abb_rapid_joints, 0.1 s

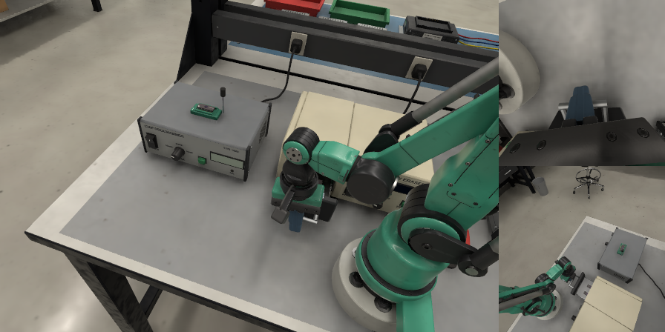R joints 14 -2 153 -2 98 76, 155 -43 49, -14 0 -99, 99 0 -14, 0. Camera 167 282 504, 17 -68 -72, -95 -31 7
MoveAbsJ [13.8,-2.1,152.6,-1.6,97.7,76.1], vmax, fine, tool0;
g_MoveTo 0.0;

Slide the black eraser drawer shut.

MoveAbsJ [15.5,-1.5,152.7,-1.9,97.7,74.5], vmax, fine, tool0;
g_MoveTo 2.4;
